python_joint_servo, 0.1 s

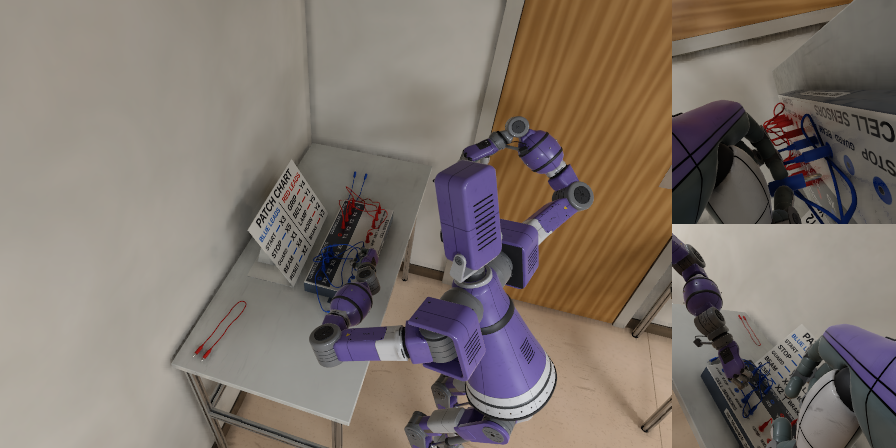R joints 98 112 -39 105 147 -85 -42, 290 -380 419, 16 22 -96, 58 77 27, 10, tips 17 29 107, 18 65 107, 6 43 75, -10 41 66. L joints 91 31 -93 112 1 -34 -3, 527 -86 115, 89 -18 -42, 19 98 0, 0, tips 18 -35 106, 19 -56 108, 6 -45 63, -10 -43 56. Torso joints 442. Base. Camera -159 900 1466, 44 -56 -70, -79 -61 -1
right.servo_j([1.716, 1.961, -0.676, 1.840, 2.560, -1.479, -0.726])
right.gripper.move(0.010)
right.move_thumb(0.017, 0.029, 0.107)
right.move_index(0.018, 0.065, 0.107)
right.move_middle(0.006, 0.043, 0.075)
right.move_ring(-0.010, 0.041, 0.066)
left.servo_j([1.596, 0.544, -1.628, 1.963, 0.022, -0.595, -0.046])
left.gripper.move(0.000)
left.move_thumb(0.018, -0.035, 0.106)
left.move_index(0.019, -0.056, 0.108)
left.move_middle(0.006, -0.045, 0.063)
left.move_ring(-0.010, -0.043, 0.056)
torso.move(0.442)
base.move(0.000, 0.000, 0.000)

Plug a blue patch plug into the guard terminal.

right.move_middle(0.005, 0.043, 0.074)
right.move_ring(-0.010, 0.041, 0.065)
left.servo_j([1.544, 0.541, -1.621, 1.940, -0.029, -0.577, -0.043])
left.move_thumb(0.019, -0.043, 0.102)
left.move_index(0.021, -0.048, 0.103)
left.move_middle(0.006, -0.044, 0.063)
left.move_ring(-0.010, -0.043, 0.055)
